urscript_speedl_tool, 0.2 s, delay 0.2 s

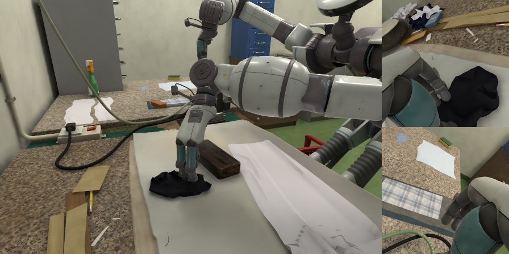R 55 170 1208, 1 100 -1, -7 1 100, 52, tips 22 21 153, 30 94 154, 6 94 154. L -4 355 581, 1 100 0, 27 0 96, 38, tips 21 -29 153, 30 -87 154, 6 -88 154. Camera 402, -1 37 93, 100 2 0

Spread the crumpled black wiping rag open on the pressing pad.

speedl(in_tool([0.000, 0.000, 0.000, 0.00, 0.00, 0.00]), a=5) # right
rq_move(142) # right
set_thumb([0.000, 0.000, 0.000]) # right
set_index([0.000, 0.000, 0.000]) # right
set_middle([0.000, 0.000, 0.000]) # right
speedl(in_tool([0.004, 0.003, 0.003, -0.03, 0.01, -0.01]), a=5) # left
rq_move(172) # left
set_thumb([0.000, 0.000, 0.000]) # left
set_index([0.000, 0.000, 0.000]) # left
set_middle([0.000, 0.000, 0.000]) # left
